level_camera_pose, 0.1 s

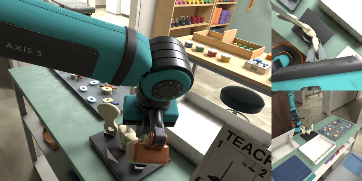R 53 344 373, -2 94 34, 100 1 5, 11. Camera 1268, 5 52 85, 99 -10 0
R513586343498594534600501505011

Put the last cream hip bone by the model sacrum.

R514587343498594534600500505000
